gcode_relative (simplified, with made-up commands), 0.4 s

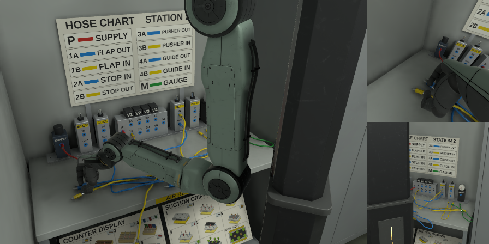R 538 -65 33, 24 23 -94, 77 -64 4, 5, tips 22 39 129, 24 74 131, 8 52 90, -13 49 79. Base. Camera -57 642 733, 28 -84 -46, -95 -32 0

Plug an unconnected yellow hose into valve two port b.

G91 G1 X9.4 Y10.8 Z-24.8 A-1.3 B3.4 C1.0 S5.2
